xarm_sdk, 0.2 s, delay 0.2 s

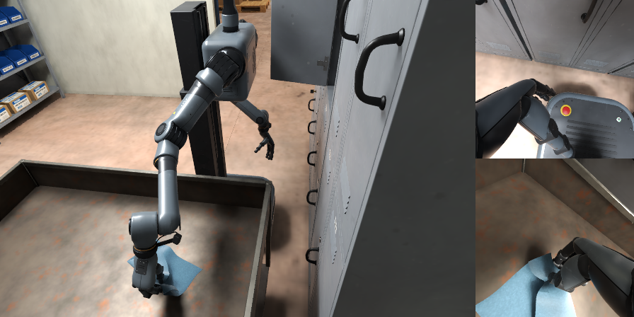R -42 -788 665, 3 30 -95, -9 -95 -30, 1, tips 17 40 123, 24 56 125, 6 58 124, -14 43 56. L 153 177 442, -32 -65 -69, -65 -38 66, 96, tips 17 13 122, 29 -106 123, 6 -107 125, -18 -107 121. Camera 328 -1198 1501, -18 77 -62, 98 19 -6
right.set_servo_cartesian([-41.9, -787.7, 664.9, -162.7, -0.2, -5.4])
right.set_gripper_position(6)
right.move_thumb(17.3, 40.1, 122.6)
right.move_index(24.3, 56.3, 124.7)
right.move_middle(5.6, 58.3, 123.8)
right.move_ring(-13.5, 42.5, 56.3)
left.set_servo_cartesian([153.5, 177.4, 442.1, 136.6, -17.7, -43.8])
left.set_gripper_position(850)
left.move_thumb(17.1, 12.6, 122.0)
left.move_index(29.1, -106.2, 123.4)
left.move_middle(5.6, -107.0, 124.6)
left.move_ring(-18.0, -107.0, 121.0)

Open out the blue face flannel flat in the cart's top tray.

right.set_servo_cartesian([-51.6, -830.1, 643.4, -170.4, 0.0, -7.7])
right.set_gripper_position(0)
right.move_thumb(17.7, 45.9, 120.6)
right.move_index(24.4, 51.2, 122.8)
right.move_middle(5.6, 56.2, 122.9)
right.move_ring(-13.4, 42.4, 56.4)
left.set_servo_cartesian([153.5, 177.5, 442.0, 136.6, -17.7, -43.8])
